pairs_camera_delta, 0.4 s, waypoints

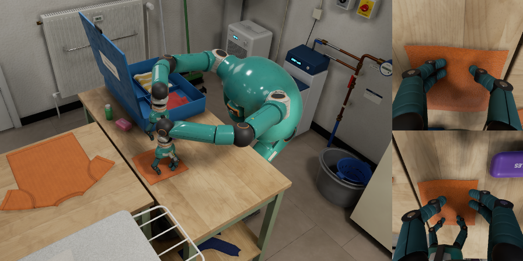R -169 23 1565, -9 78 62, 84 -27 47, 42, tips 0 -30 145, 12 29 146, -12 29 146. L -132 167 1513, -4 76 64, -84 32 -44, 42, tips 0 30 146, 12 -29 147, -12 -29 147. Base. Camera 1925, 4 -76 -64

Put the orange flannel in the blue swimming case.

R: position x=-20 y=+41 z=-3 rotation rx=+1.3 ry=+1.5 rz=-1.7 grip=+1 thumb thumb_x=+0 thumb_y=+0 thumb_z=+0 index index_x=+0 index_y=+1 index_z=+0 middle middle_x=+0 middle_y=+0 middle_z=+0 | L: position x=+1 y=+3 z=+1 rotation rx=-0.1 ry=+0.0 rz=-0.1 grip=+1 thumb thumb_x=+0 thumb_y=+0 thumb_z=+0 index index_x=+0 index_y=+0 index_z=+0 middle middle_x=+0 middle_y=+0 middle_z=+0 | base forward=+0 left=+0 turn_left=+0.0
